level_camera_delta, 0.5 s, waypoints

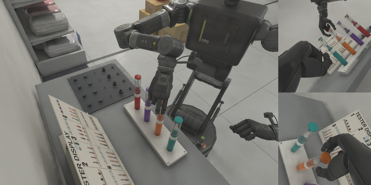R 99 521 438, -1 100 0, -29 0 -96, 41, tips 15 19 124, 24 76 125, 6 75 125, -10 40 66, -21 39 59. L 386 624 371, -79 61 -10, 62 77 -15, 0, tips 35 -65 102, 21 -42 64, 6 -40 64, -10 -38 59, -22 -37 55. Base. Camera 741, 1 72 70, 100 -2 0

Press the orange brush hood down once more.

R500509500500500500498t500501500i500499500m500499500r500500500l500500501 L500500500500500500500t500500499m500500500r500500500l500500500 B500500500
